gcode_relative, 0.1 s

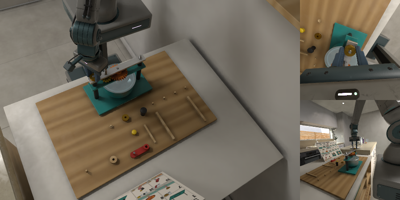R 407 -186 188, 0 0 -100, -88 -47 0, 29. Base. Camera 927 -333 954, -38 33 -87, 50 86 11

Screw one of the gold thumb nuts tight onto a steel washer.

G91 G1 X0.3 Y-0.8 Z0.0 A0.0 B0.0 C-1.0 S0.0
